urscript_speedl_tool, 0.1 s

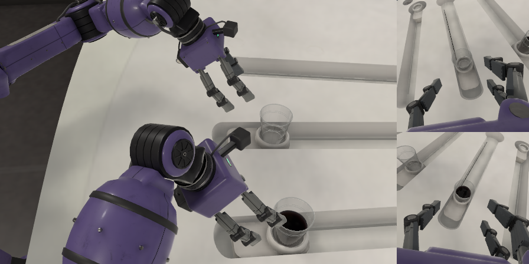R 98 616 441, 58 79 22, 35 0 -94, 102. L 97 615 772, 62 79 -4, -7 0 -100, 103. Camera 769, 1 71 71, 100 -1 0

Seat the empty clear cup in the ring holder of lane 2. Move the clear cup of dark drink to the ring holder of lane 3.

halt
